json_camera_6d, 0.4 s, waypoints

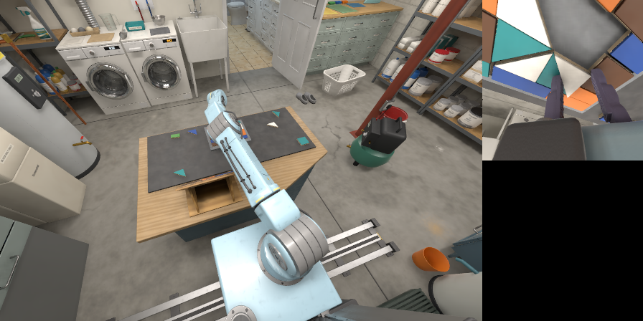R -119 -186 1020, 0 60 80, -45 71 -54, 34. Base. Camera 744, 0 -60 -80
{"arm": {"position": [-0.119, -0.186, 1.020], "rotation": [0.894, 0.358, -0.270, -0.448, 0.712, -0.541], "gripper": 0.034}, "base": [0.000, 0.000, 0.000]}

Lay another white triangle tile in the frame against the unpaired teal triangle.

{"arm": {"position": [-0.119, -0.188, 1.022], "rotation": [0.896, 0.357, -0.264, -0.444, 0.718, -0.536], "gripper": 0.028}, "base": [0.000, 0.000, 0.000]}
